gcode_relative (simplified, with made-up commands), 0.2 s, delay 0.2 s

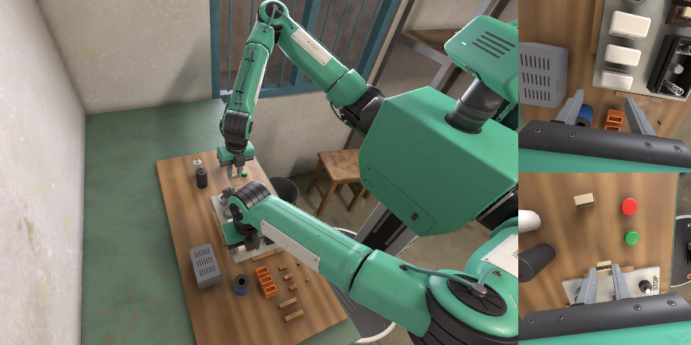R 452 -373 68, 0 1 -100, -99 14 0, 23. L 563 -108 79, 0 0 -100, -99 14 0, 64. Base. Camera 764 166 725, -43 -55 -71, -85 52 11

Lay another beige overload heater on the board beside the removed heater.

T1 G91 G1 X0.1 Y-17.9 Z-0.9 A0.0 B0.0 C0.0 S16.9
T2 G91 G1 X-4.8 Y-6.3 Z0.6
